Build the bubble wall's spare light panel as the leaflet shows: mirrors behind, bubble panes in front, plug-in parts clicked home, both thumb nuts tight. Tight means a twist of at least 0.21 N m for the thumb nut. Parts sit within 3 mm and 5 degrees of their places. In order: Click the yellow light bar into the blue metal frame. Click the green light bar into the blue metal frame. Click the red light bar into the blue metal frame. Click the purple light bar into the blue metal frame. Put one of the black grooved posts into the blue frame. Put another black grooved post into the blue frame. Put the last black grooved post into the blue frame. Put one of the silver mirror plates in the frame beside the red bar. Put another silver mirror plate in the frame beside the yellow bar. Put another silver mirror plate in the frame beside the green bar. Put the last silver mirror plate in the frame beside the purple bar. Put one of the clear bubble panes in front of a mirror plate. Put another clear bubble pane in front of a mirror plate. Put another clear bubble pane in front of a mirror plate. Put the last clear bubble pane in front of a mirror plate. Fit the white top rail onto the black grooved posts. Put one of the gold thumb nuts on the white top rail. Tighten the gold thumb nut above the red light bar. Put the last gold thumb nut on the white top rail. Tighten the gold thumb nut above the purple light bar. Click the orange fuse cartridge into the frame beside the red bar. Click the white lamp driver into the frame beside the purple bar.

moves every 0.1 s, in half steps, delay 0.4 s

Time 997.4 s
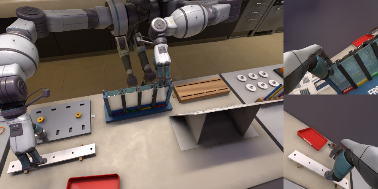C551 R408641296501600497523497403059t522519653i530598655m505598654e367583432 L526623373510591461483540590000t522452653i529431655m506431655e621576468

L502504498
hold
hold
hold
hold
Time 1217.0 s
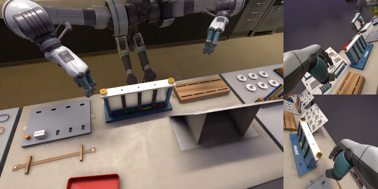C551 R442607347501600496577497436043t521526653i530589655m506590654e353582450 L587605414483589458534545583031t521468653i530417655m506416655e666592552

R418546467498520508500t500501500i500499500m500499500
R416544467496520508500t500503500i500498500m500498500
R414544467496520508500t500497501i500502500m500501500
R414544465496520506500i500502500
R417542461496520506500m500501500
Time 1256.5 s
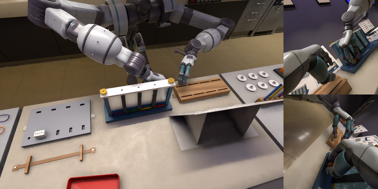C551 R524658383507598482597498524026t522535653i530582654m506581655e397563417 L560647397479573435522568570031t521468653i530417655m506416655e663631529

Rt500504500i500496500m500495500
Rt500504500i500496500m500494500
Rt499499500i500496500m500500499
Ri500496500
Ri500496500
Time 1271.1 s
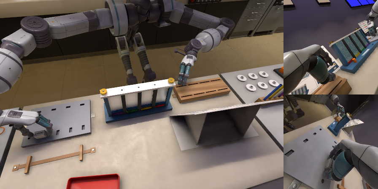C551 R383659322506598483597498525057t521520653i530597655m506597654e368594428 L560647397479573435522568570031t521468653i530417655m506416655e663631529

hold
hold
R502500502t500503500i500497500m500497500
Rt500504500m500499500
Rt501513499i500492499m500497500
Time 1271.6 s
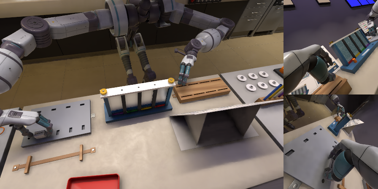C551 R383659322507598483597498525058t521519653i530597655m506597654e368594428 L560647397479573435522568570031t521468653i530417655m506416655e663631529

Rt500502500i500498500
Ri500499500m500499500
Rt500506499i500494499m500497499
Rt501518497i500488498m500494499
Rt501519496i500488498m500494499
Rt501511498i500492499
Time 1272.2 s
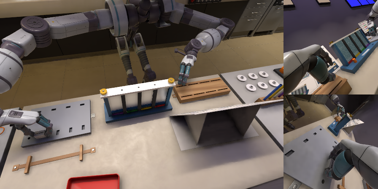C551 R383659322507598483597498525046t522526653i530591655m506594654e368594428 L560647397479573435522568570031t521468653i530417655m506416655e663631529

R502500500t501508499m500498500
Rt502517496i500486497m500495499
Rt502525494i500482496m500493499
hold
Rt503527493i499481495m500492498
hold
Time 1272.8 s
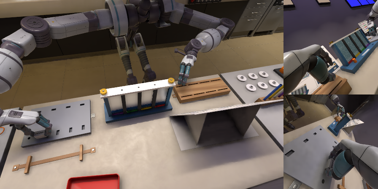C551 R383659322507598483597498525040t521529653i530588654m506590654e368594428 L560647397479573435522568570031t521468653i530417655m506416655e663631529

hold
R500496500
R500488500
R500476500
R502468502
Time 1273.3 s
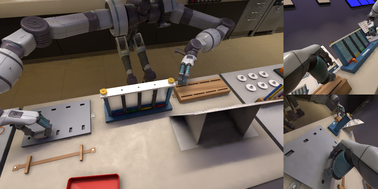C551 R383659322506598483597498525038t521529653i530587654m506588654e368594428 L560647397479573435522568570031t521468653i530417655m506416655e663631529

R510466508
R520468516
R534476528
R545484539
R557492551
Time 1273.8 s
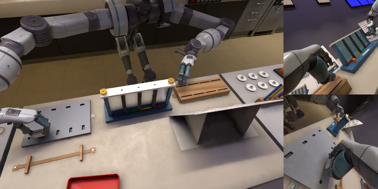C551 R383654323507598483597498525038t521529653i530587654m506588654e368592429 L560647397479573435522568570031t521468653i530417655m506416655e663631529

R567496557500502498500
R571496561
R569496561500500498500
R569496561
R569496559
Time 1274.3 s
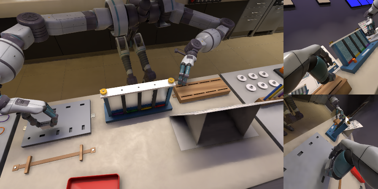C551 R393649331506598483597499525038t521529653i530587654m506588654e359593439 L560647397479573435522568570031t521468653i530417655m506416655e663631529

R571496557
R571496557500500498500
R571496555
R571498551
R573502545
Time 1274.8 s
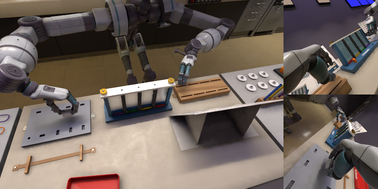C551 R413648348505598482597499524038t521529653i530587654m506588654e349602450 L560647397479573435522568570031t521468653i530417655m506416655e663631529

R575504539
R580502529
R584500521
R586502519
R582506517
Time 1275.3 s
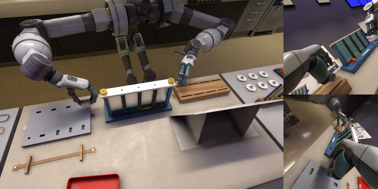C551 R432647362505598482597499524038t521529653i530587654m506588654e347606454 L560647397479573435522568570031t521468653i530417655m506416655e663631529

R574510513
R564514509e522476472
R548514505
R532514500
R518508498
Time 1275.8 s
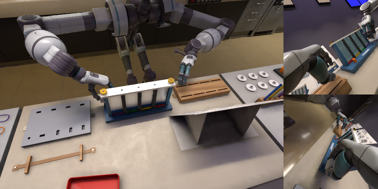C551 R457648369505598482597499524038t521529653i530587654m506588654e352595447 L560647397479573435522568570031t521468653i530417655m506416655e663631529

R508506500500500498500
R502504498
R500504498
hold
hold
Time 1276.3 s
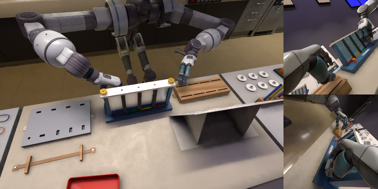C551 R466651370506598483597499524038t521529653i530587654m506588654e355592443 L560647397479573435522568570031t521468653i530417655m506416655e663631529

hold
R498504500
R496508500498500498500
R496508500
R496508500498500498500
hold
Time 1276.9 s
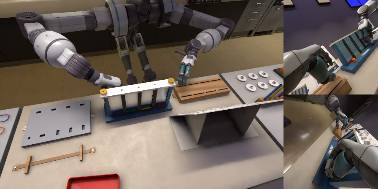C551 R467652370506598482597498524038t521529653i530587654m506588654e356593443 L560647397479573435522568570031t521468653i530417655m506416655e663631529

R498504500
hold
hold
hold
hold
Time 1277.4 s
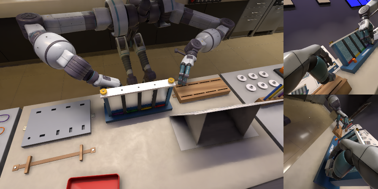C551 R466654369508598481597497524038t521529653i530587654m506588654e354594444 L560647397479573435522568570031t521468653i530417655m506416655e663631529

hold
R500500500
R500502500
R498506500
R498506500
R500506500
R500506500t504527493
R500506500
R500508500
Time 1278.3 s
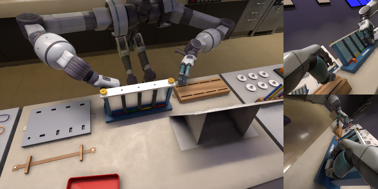C551 R466655369508598481597497524038t521529653i530587654m506588654e354595444 L560647397479573435522568570031t521468653i530417655m506416655e663631529

hold
R500506498
hold
hold
hold
